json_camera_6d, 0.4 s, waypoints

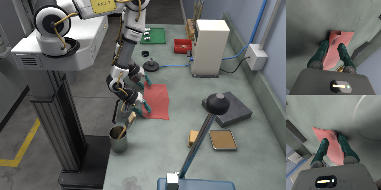R 8 71 942, 59 61 53, -81 43 40, 24. L 15 -53 1081, 60 61 52, 80 -44 -41, 24. Camera 704, -1 -75 -67
{"right": {"position": [0.008, 0.071, 0.942], "rotation": [-0.022, 0.665, -0.747, -0.810, 0.426, 0.403], "gripper": 0.024}, "left": {"position": [0.015, -0.053, 1.081], "rotation": [0.021, -0.662, 0.750, 0.803, -0.436, -0.407], "gripper": 0.024}}

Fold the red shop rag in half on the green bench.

{"right": {"position": [-0.004, 0.058, 0.932], "rotation": [-0.021, 0.666, -0.746, -0.816, 0.420, 0.398], "gripper": 0.030}, "left": {"position": [0.003, -0.066, 1.070], "rotation": [0.022, -0.663, 0.748, 0.811, -0.426, -0.402], "gripper": 0.030}}
